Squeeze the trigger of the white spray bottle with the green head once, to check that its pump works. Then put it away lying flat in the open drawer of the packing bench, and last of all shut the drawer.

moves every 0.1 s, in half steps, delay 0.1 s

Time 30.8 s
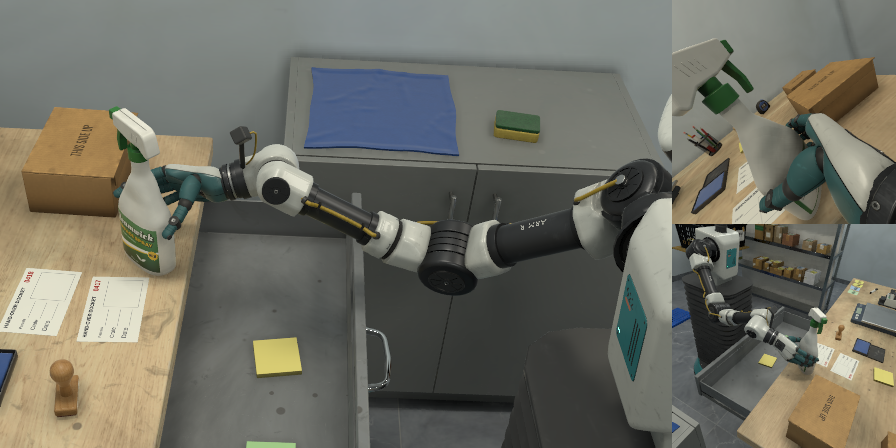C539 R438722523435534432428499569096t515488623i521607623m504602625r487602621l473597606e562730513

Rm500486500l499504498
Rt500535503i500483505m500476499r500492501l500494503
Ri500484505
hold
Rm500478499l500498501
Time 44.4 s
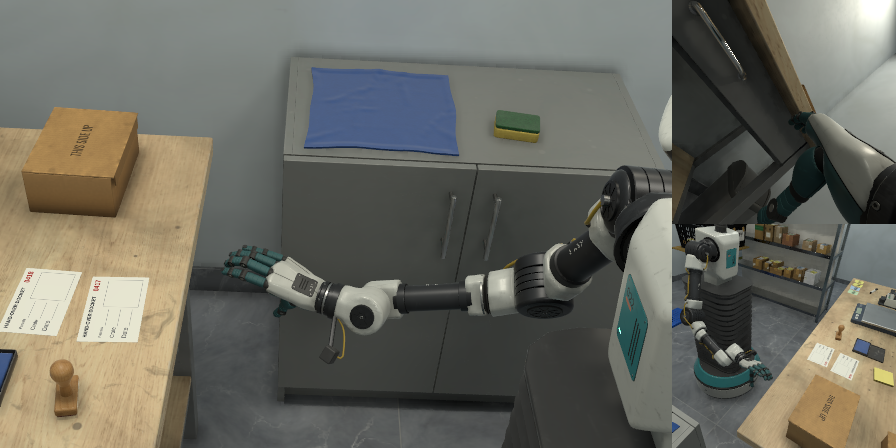C539 R479781541430556544437423497096t515474615i521619616m504619617r487620614l472617593e604749520

done
